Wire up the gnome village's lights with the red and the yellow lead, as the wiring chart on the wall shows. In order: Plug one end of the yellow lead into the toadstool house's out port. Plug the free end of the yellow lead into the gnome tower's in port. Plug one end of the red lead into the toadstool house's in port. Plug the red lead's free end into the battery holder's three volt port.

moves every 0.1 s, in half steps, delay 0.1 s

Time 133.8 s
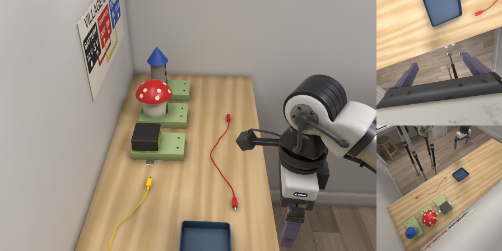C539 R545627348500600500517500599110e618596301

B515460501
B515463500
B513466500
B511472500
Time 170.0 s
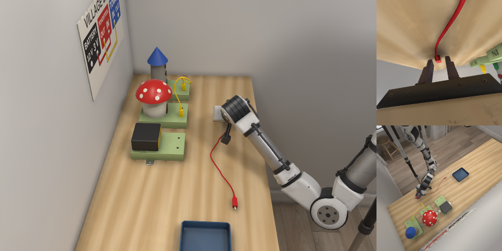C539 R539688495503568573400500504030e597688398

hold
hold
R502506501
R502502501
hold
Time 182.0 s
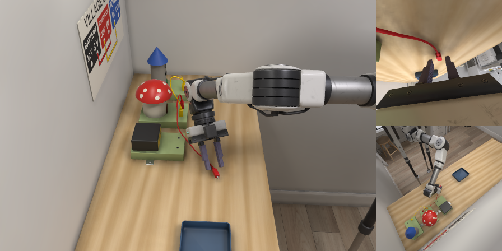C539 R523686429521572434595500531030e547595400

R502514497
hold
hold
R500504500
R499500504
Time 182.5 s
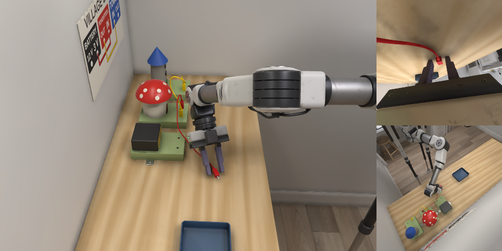C539 R523688428521572434595500530030e547596400

R499502504
hold
hold
R499504502500500500470
hold
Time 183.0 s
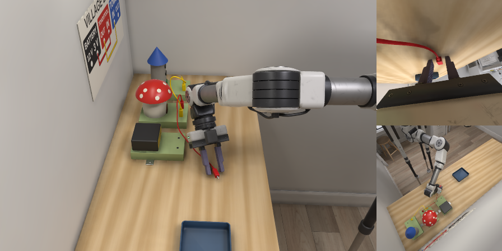C539 R523688428521572434595500530030e547596400

hold
hold
hold
hold
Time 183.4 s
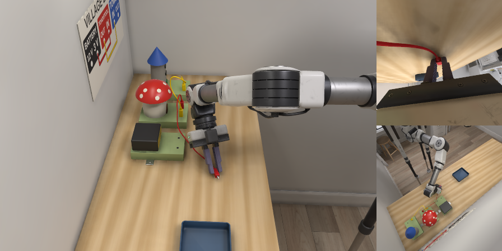C539 R523688428520572433596500530012e547597401

R498500499502498501500
R498482499505496506500
R497462500509492512500
R496452505514486518500
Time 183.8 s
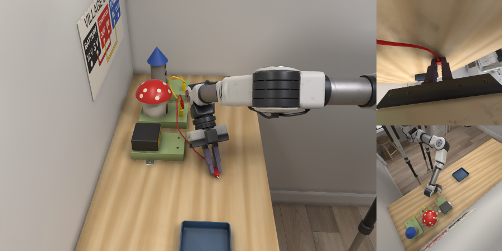C539 R523687428520573435595501531012e547595399

R495454506518482523500
R493458512521480526500e522452461
R494464518519482524500
R496478515512488517500
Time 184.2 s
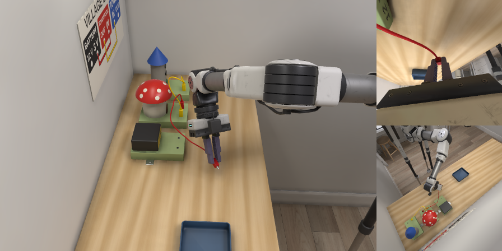C539 R522677430515583446590511543012e551586391

R498492506
hold
hold
hold
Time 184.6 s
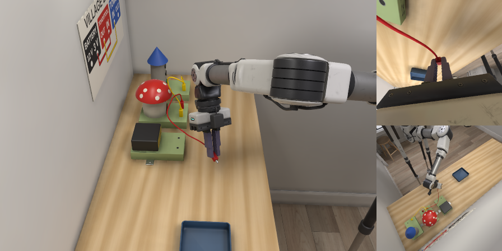C539 R521674432511587452586516548012e553583388

R496498515508494509500
R493494530516486519500
R491490536521482526500
R491490536522480527500e510500473
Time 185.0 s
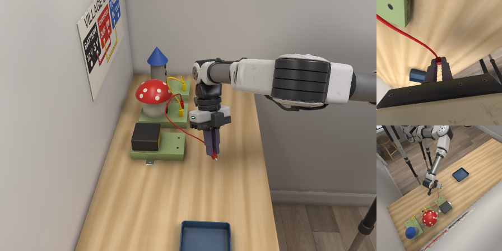C539 R521674434508590457583518553012e554582387

R490490533522480527500e510514463
R490492533520480527500
R490492533520480527500
R490492533521480528500
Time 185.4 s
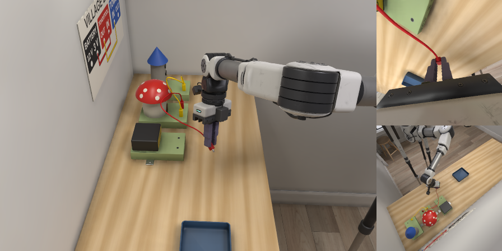C539 R519672442494596471570524567012e556583381

R490492533522480527500
R489494532522480527500
R487496530522482527500
R487496530521482528500
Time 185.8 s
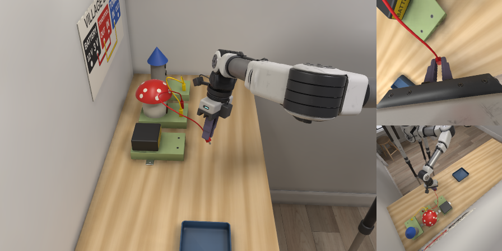C539 R517671449478596484554525580012e557583377

R484498528520480527500
R482498527521480526500e500504497
R479502524522480527500e500508497
R477502520521480528500
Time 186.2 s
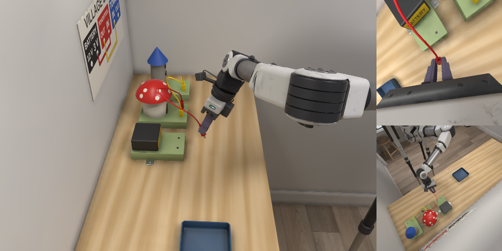C539 R513670455461592494537521590012e558584376

R474506515521480528500
R470508513521482528500
R470508510521482528500
R470508510521480526500
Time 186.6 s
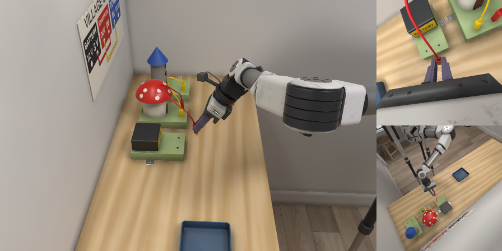C539 R508671458443582501520512597012e557589375

R464510508518482523500
R458510506514486521500e492532504
R458508506509492512500
R464506505
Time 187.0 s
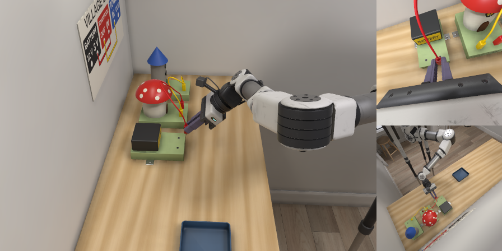C539 R501673460430571504507502600012e555597375

R479504502
hold
hold
hold
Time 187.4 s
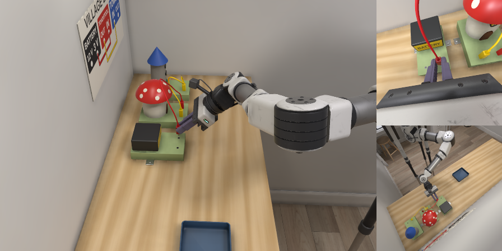C539 R496674461428570504505500600012e554599376

hold
R498506499
R498512499
R498516499
R500516500
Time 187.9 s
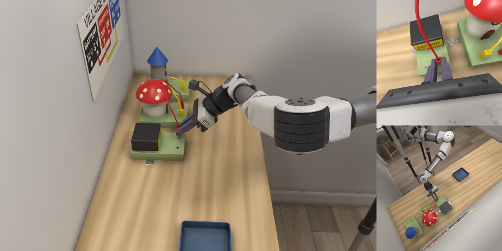C539 R495676461428570504505500600012e554600376

R500516500
R497518500500500503500e498508503
R497524500
R497526500
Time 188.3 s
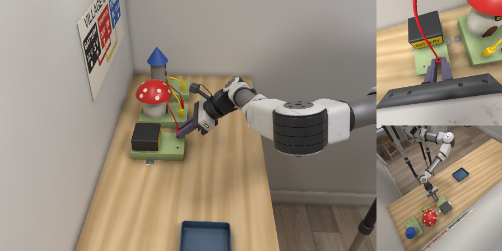C539 R496678461427569504506500600012e554602377

R497524500
hold
R497508500501500496500
R497498500
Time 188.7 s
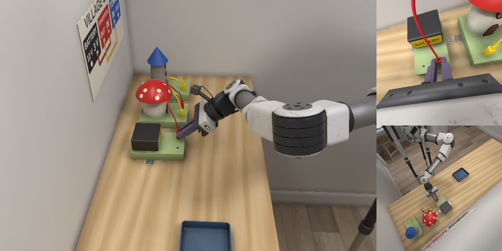C539 R496679461427568504505500600012e554603377

R497496500
hold
hold
R497496500502500501518
hold
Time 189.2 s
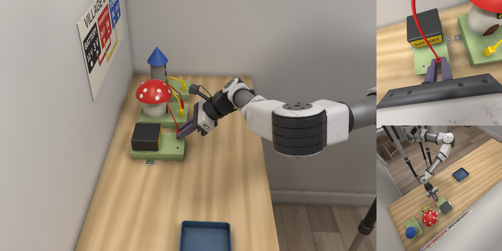C539 R496679461429570504505500600012e554603377

hold
R497496500499500502500
hold
hold
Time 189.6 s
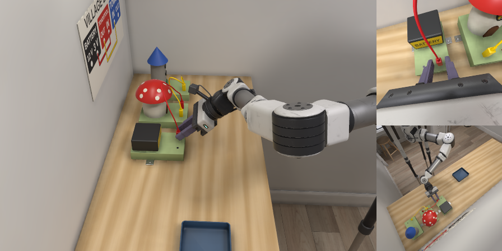C539 R495678461428570504505500600030e554602377

R507492500
R518480499e504482495
R528466499e506474492
R534454498e510464487
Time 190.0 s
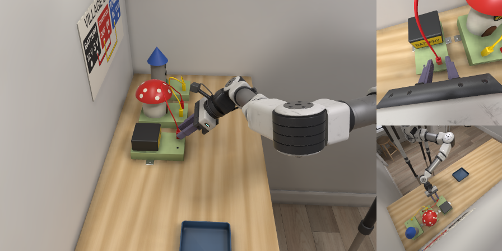C539 R497677461428569504505500600030e554601376

R542446497e512462487
R547432498e515454486
R547426498500500500536e518450486
R544424498e518452489
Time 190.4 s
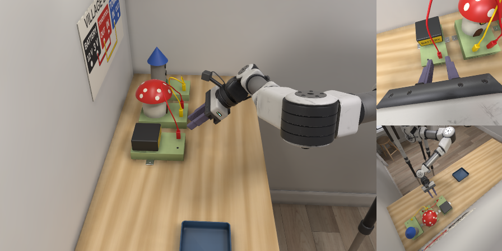C539 R505665460428569504505500600030e557593373

R540432497e518454489
R531440498e516460495
R523452500e514468495
R517462500
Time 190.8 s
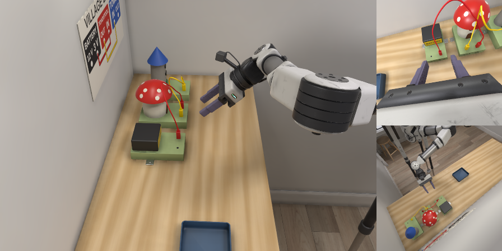C539 R514650460428569504505500600063e561583371

R510476500
R504490498
hold
R500500500
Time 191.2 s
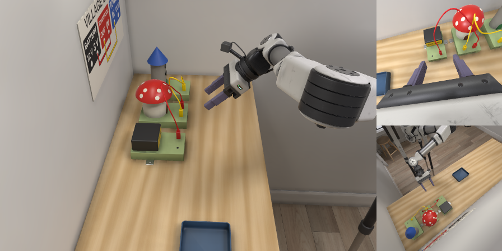C539 R516645460428569504505500600066e562580370

hold
hold
hold
hold
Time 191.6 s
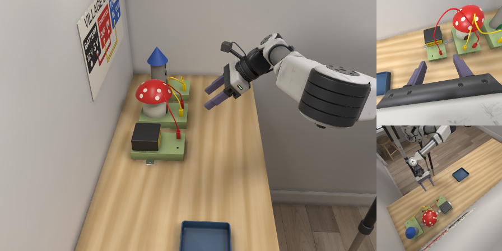C539 R516645460428569504505500600066e562580370

hold
hold
hold
hold
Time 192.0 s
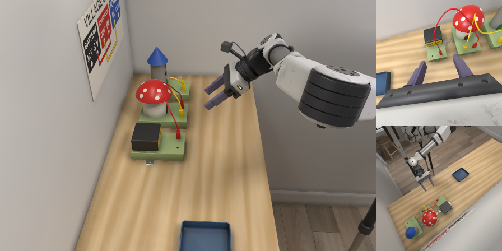C539 R516645460428569504505500600066e562580370

done
